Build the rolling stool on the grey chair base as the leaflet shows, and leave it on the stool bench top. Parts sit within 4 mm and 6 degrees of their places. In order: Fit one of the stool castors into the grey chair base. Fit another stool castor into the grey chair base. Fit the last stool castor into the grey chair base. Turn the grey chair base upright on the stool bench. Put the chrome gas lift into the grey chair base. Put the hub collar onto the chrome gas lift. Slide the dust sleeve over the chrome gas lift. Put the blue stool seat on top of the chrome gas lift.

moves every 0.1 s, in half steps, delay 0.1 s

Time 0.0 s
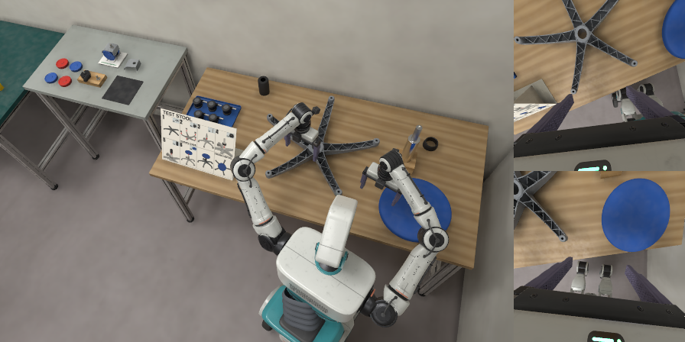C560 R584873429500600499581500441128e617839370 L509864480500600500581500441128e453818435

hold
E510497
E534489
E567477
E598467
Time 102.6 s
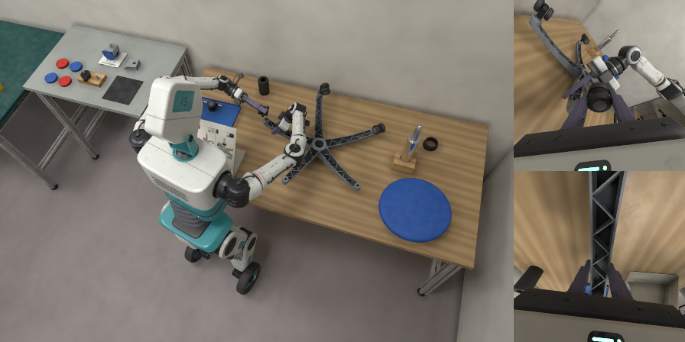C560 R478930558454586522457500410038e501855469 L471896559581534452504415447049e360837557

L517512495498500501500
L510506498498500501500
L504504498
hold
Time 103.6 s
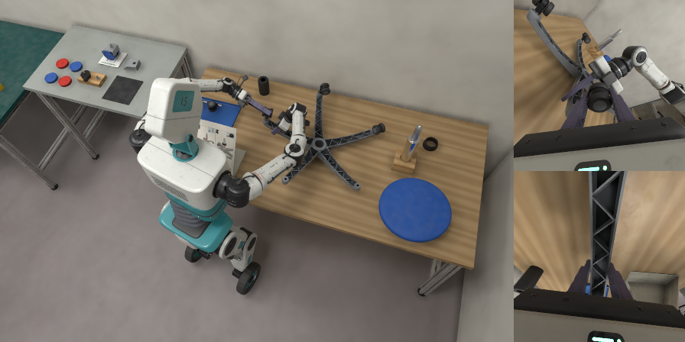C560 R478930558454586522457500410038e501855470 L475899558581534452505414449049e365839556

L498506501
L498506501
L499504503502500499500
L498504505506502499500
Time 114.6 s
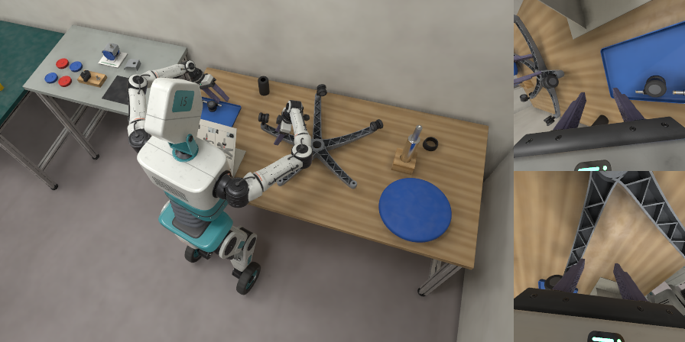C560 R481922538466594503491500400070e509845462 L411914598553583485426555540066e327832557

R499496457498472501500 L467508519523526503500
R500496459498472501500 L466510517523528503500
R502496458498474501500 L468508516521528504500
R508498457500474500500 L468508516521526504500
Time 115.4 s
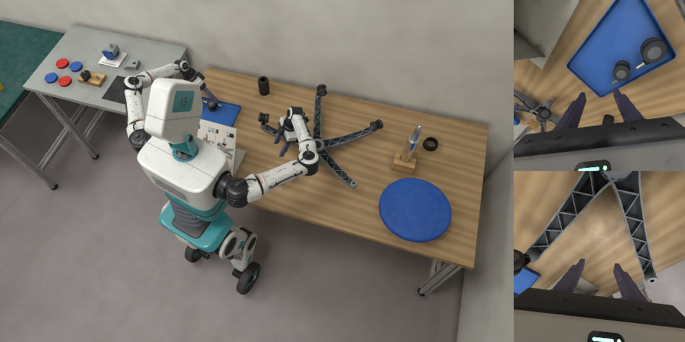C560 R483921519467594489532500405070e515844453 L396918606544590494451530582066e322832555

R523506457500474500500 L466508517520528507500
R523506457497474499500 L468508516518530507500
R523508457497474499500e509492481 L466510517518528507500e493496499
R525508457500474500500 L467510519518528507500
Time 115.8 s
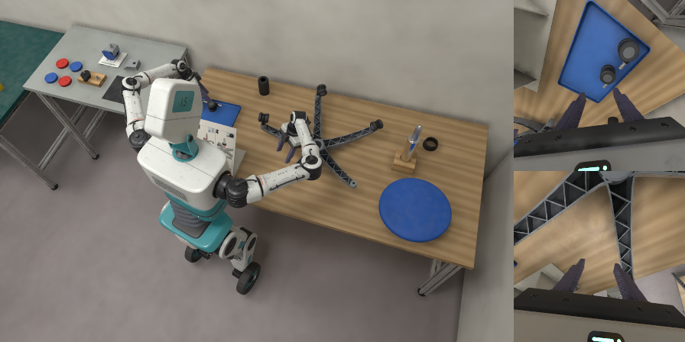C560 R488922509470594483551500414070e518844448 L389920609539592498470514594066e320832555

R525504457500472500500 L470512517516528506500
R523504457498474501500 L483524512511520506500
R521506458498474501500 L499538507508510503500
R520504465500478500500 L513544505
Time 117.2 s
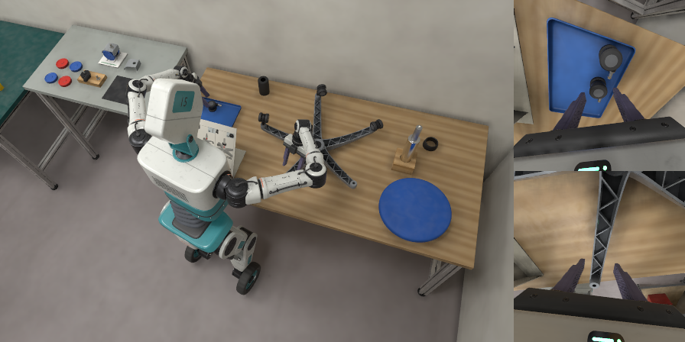C560 R498925493478594473577500436070e521843439 L385933614534594503490500599066e324838556

R494514496500502500500 L506514498
R491524493 L508524499
R487534490 L510532498
R486540488499502503500 L512536497
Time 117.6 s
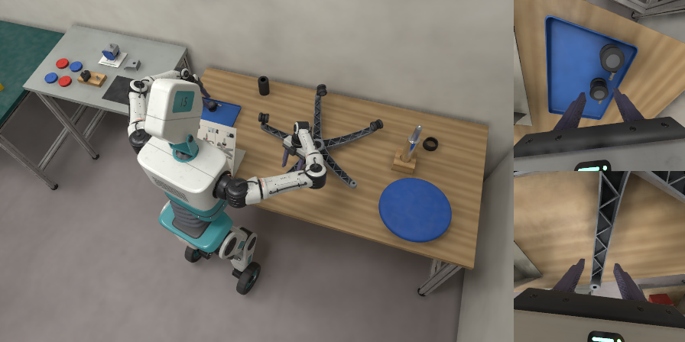C560 R496928492478594474576500436070e521844438 L386937613534594503490500599066e325840556

R488542488e498512501 L514538496
R491542489500500500500 L513538499
R491536493 L511534500
R492530492 L509526501
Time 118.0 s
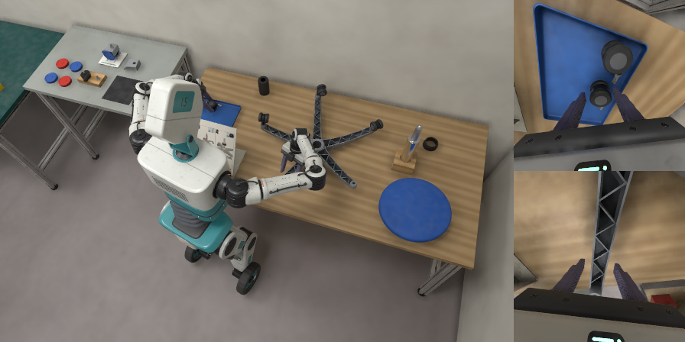C560 R494937490477593473576500435070e520848438 L389945613534594503490501599066e329845556

R495518493 L507516501
R497508497 L503506503
L501502502
hold
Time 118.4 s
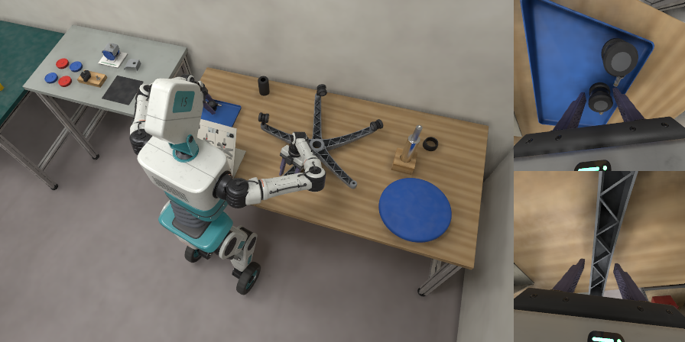C560 R492941488477594473576500435070e520850438 L391949613534594503490500599066e332848556

hold
hold
R500500500500500500460 L500500500500502500460
R500500500500500500460 L500500500500502500460
R500500500500500500460 L500500500500500500460
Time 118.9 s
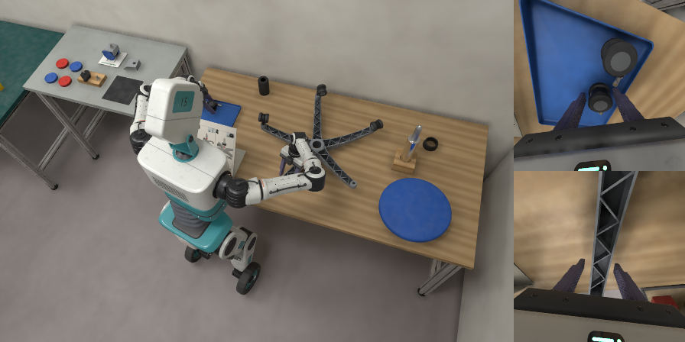C560 R492941488477594473576500435070e520850438 L391949613534594503491500600066e332848556

R500500500500500500460
R500500500500500500461 L500500500500500500460
L500500500500500500490
L500500500500500500490
L500500500500500500490
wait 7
L500492500
R498500501500502500500 L498480501
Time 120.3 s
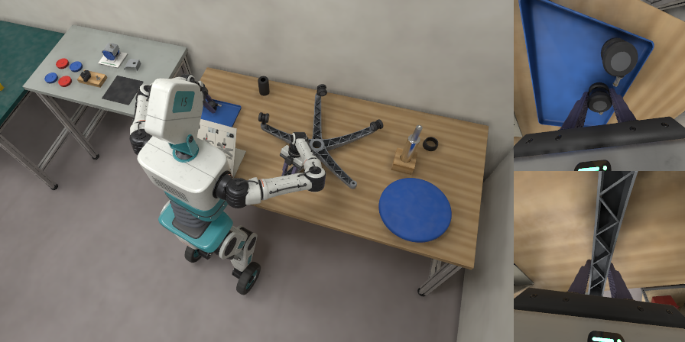C560 R492941488477594473576500435038e520850438 L391949613534594503491500600049e332848556

R493500505500504500500 L499454503
R491500508500506500500 L501432502e484450503
R484500513500510500500 L502416499
R476500521500516500500 L503416497
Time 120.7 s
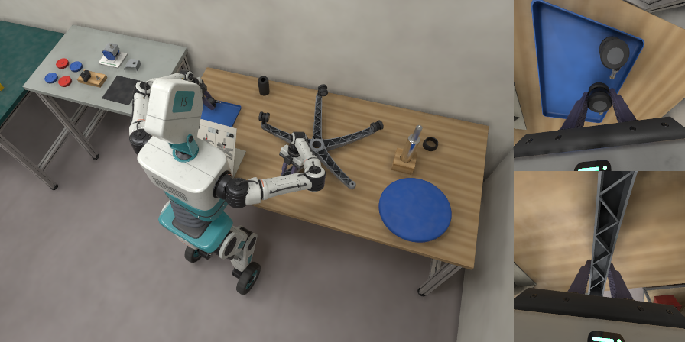C560 R491941490476594474574500433038e520850439 L391937614534594503490500600049e328838557

R472500527500518500500 L507430495496494500500
R472500527500518500500 L513446490490488498500
R475500528500518500500 L522466484487482495500
R476500530500518500500 L529480481484474494500
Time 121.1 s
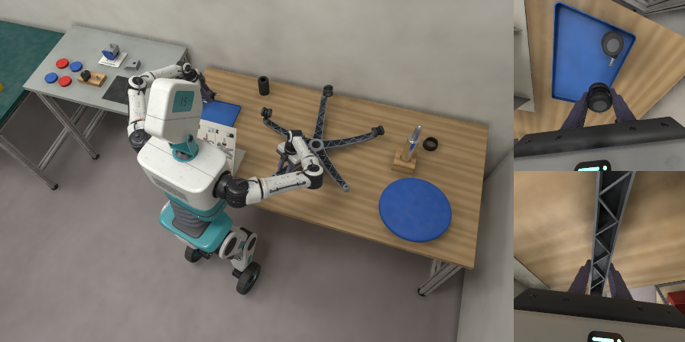C560 R485941495473594477565500424038e519851442 L392924612535594502486503599049e326833556

R477502532500520500500 L533488481482472493500
R477502532500520500500 L533490481480472493500
R480502528500520500500 L531492480480470493500
R480502530500520500500 L530490478480470493500
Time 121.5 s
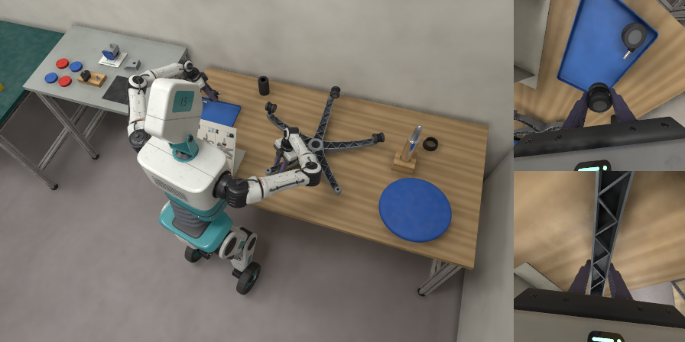C560 R480942502470594481554500416038e517853446 L399920608539592497466518592049e327832557

R480502530500520500500 L532488478480472493500
R481502532500520500500 L533488480478472494500
R484500533500520500500e491498519 L531488480478472494500
R484502535500520500500 L531488480478472494500
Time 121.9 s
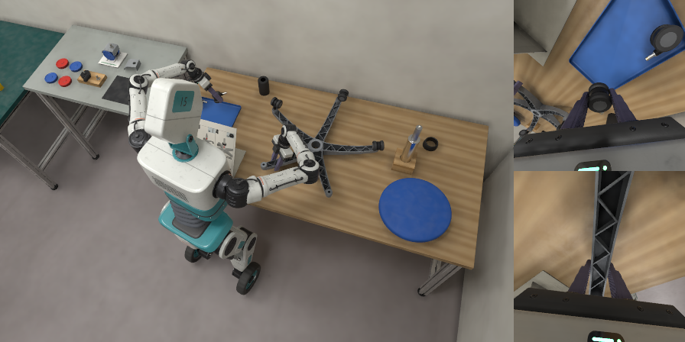C560 R475942509468594486540500409038e515854449 L406918604545589492448534578049e328832557

R486502534500520500500 L531488480479474496500
R489502535500520500500 L531488480478474499500
R491500534500520500500 L531488480477472497500
R493498534498518501500 L529490481477472497500
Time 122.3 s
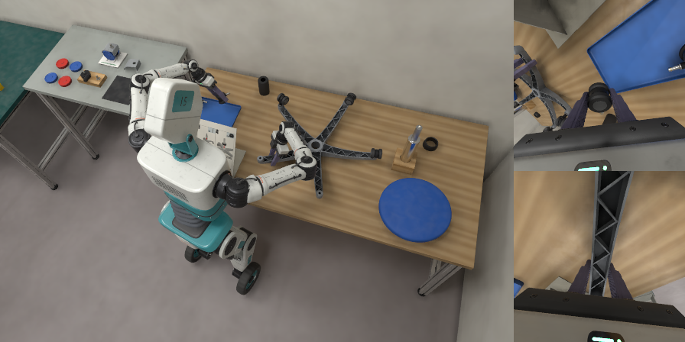C560 R472942517466594491526500404038e512854454 L413915599549586487434547559049e330831557

R493494535499520503500 L526490480475474498500
R496490537500520504500 L528490479475476498500
R500488535500522504500 L528490479476474499500
R501488537500522504500 L527488477476474499500
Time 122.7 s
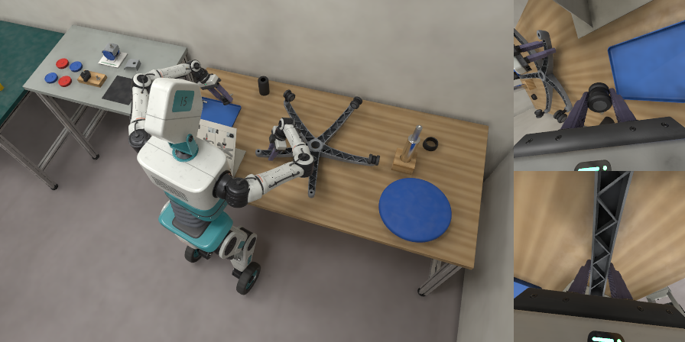C560 R470940525463593495514500401038e510855458 L419913595554582481425557534049e332832558

R503488538500524504500 L527486477476476499500
R505486537500524504500 L527488477474476500500
R507488536499524503500 L527488477474476500500
R509488537501524502500 L525488478474476500500e512492502
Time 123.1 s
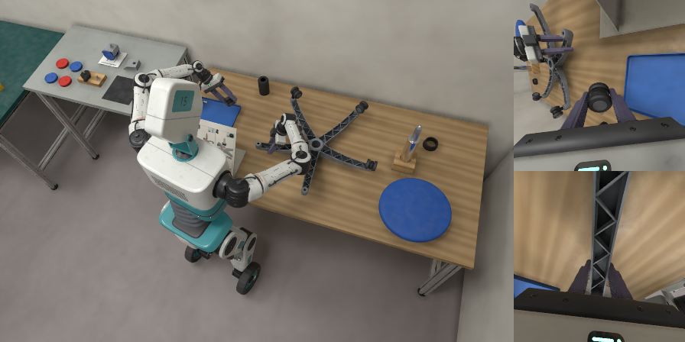C560 R470938533459591500500500400038e507856461 L425910590558578477421561507049e334831558

R510486535502526504500 L527488482474476500500
R512486534502526504500 L527488482473476503500
R512488534501524502500 L524490481473476503500
R515488535501524502500 L524488481473476503500
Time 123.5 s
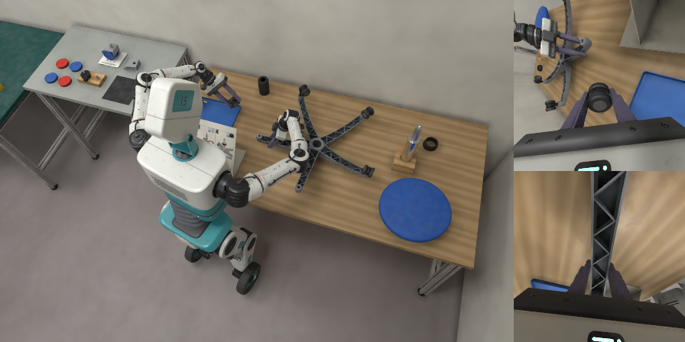C560 R471935541456590506486500401038e505856464 L431908586562574473421558480049e337830558

R517486534502524504500 L526488480473478503500
R518488532502524504500e501490506 L526488480473478503500
R520490531501524502500 L524490481471478504500
R522488530501524502500 L523490483471478504500
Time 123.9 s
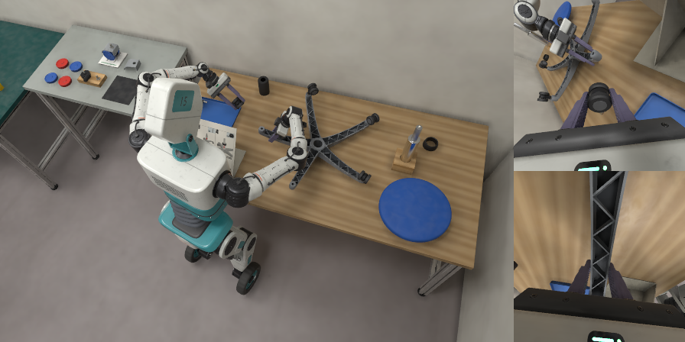C560 R474933548454588513472500404038e503855466 L437906582565569469426549455049e339830558

R521488528501524502500 L524490481471478504500
R517492523499522503500 L524490481471480504500
R514494518499518503500 L523492482472480506500
R509496511500514500500 L523492482472480506500
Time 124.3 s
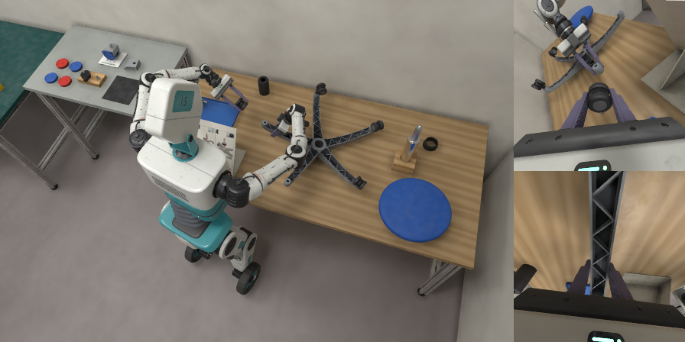C560 R478930555454586521459500409039e502855468 L443904578569563465435532431049e342831558

R506498504500510500500 L523488482472480506500
R504498500 L523488482470482506500
L522490484470482506500
L520492485470482506500
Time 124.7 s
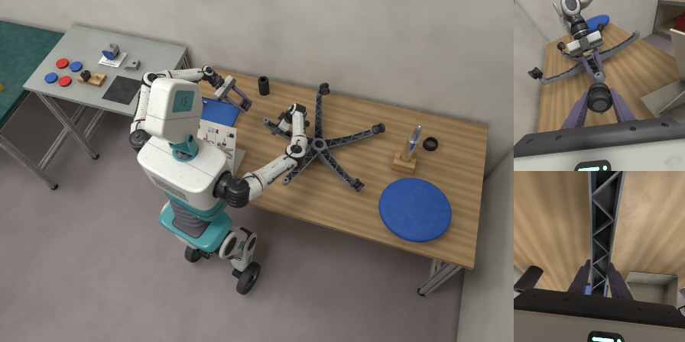C560 R478930557454586523456501410039e502855468 L447902574571559462444514418049e344831558

L522492484470482506500
L522492484470482506500
L520492485470482506500
L519492483470482506500
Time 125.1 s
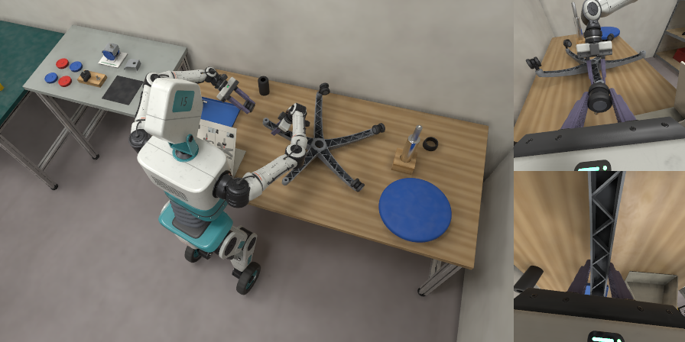C560 R478930557454586523456501410039e502855468 L452901571574554459456491410049e346832558

L521492482471484508500
L521492482469484509500
L519492483469484509500
L517494484468484507500e513500499
